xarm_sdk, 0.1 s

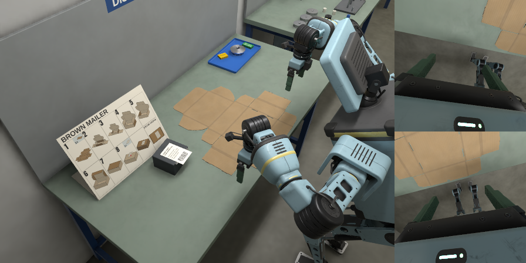R 428 -12 289, 0 0 -100, 0 -100 0, 110. L 368 435 194, 0 0 -100, 0 -100 0, 110. Base. Camera 75 1084 1102, 44 -54 -72, -79 -62 -2
right.set_servo_cartesian([428.0, -11.8, 289.3, -179.8, -0.2, 0.0])
right.set_gripper_position(850)
left.set_servo_cartesian([367.8, 434.8, 194.4, -179.8, -0.3, 0.0])
left.set_gripper_position(850)
base.move(0.0, 0.0, 0.0)

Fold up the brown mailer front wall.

right.set_servo_cartesian([432.0, -9.8, 287.7, -180.0, 0.0, 0.0])
left.set_servo_cartesian([371.4, 436.6, 192.0, -180.0, 0.0, 0.0])
base.move(22.4, 9.3, 1.6)
